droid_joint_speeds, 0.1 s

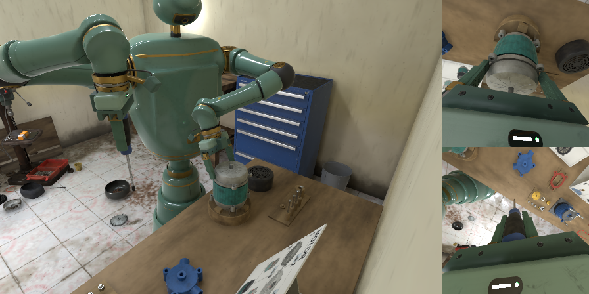R joints 119 63 -96 105 150 -127 28, 425 -332 413, 0 0 -100, 87 -49 0, 29. L joints 94 3 -113 117 95 -102 -12, 346 2 179, 36 11 -93, -29 96 0, 105. Torso joints 408. Base. Camera 971 -456 676, -72 52 -47, 58 82 1

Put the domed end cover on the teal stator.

[0.00, 0.00, 0.00, 0.00, 0.00, 0.00, 0.00, 0.83, -0.06, 0.01, -0.04, -0.03, -0.08, 0.02, -0.02, 0.23, 0.000, 0.000, 0.000, 0.00]
